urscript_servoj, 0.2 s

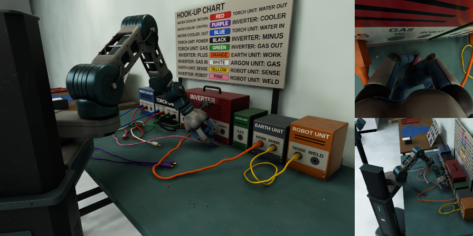R joints 101 -67 47 107 36 10 152, 258 -554 19, -18 -57 -80, -95 30 -1, 11, tips 0 -13 160, -13 0 130, 0 17 158, 23 0 97. Torso joints 597. Base. Camera -619 -305 391, 95 -11 -28, -13 -99 -2
servoj([1.7702, -1.1736, 0.8284, 1.8761, 0.6249, 0.1812, 2.6574])
rq_move(237)
set_thumb([0.000, -0.013, 0.160])
set_index([-0.013, 0.000, 0.130])
set_middle([0.000, 0.017, 0.158])
set_ring([0.023, 0.000, 0.097])
set_torso([0.597])
set_base([0.000, 0.000, 0.0000])

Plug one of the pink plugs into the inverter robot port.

servoj([1.7694, -1.1682, 0.8374, 1.8704, 0.6234, 0.1815, 2.6548])
rq_move(255)
set_thumb([0.000, -0.009, 0.156])
set_index([-0.014, 0.000, 0.129])
set_middle([0.000, 0.004, 0.151])
set_ring([0.024, 0.000, 0.099])
set_base([0.000, 0.000, -0.0002])
